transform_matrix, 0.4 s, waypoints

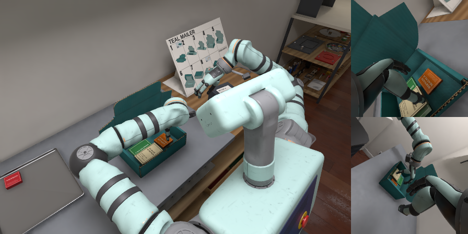R 444 -236 1043, 28 9 -96, 17 98 14, 36, tips 12 15 104, 17 64 105, 4 64 105. L 490 -45 933, 0 4 -100, -100 6 0, 69, tips 13 1 105, 17 -80 105, 4 -80 105. Base. Camera 23 332 1575, 52 -51 -68, -70 -71 0
right matrix: -0.945 0.168 0.280 0.444 0.200 0.976 0.088 -0.236 -0.258 0.139 -0.956 1.043; gripper: 0.036; thumb: 0.012 0.015 0.104; index: 0.017 0.064 0.105; middle: 0.004 0.064 0.105
left matrix: -0.061 -0.998 0.004 0.490 -0.998 0.061 0.035 -0.045 -0.035 -0.002 -0.999 0.933; gripper: 0.069; thumb: 0.013 0.001 0.105; index: 0.017 -0.080 0.105; middle: 0.004 -0.080 0.105
base: 0.000 0.000 0.000

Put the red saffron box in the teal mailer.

right matrix: -0.945 0.168 0.280 0.444 0.199 0.976 0.086 -0.236 -0.259 0.137 -0.956 1.043
left matrix: -0.095 -0.995 0.000 0.485 -0.995 0.095 0.040 -0.010 -0.039 0.004 -0.999 0.949
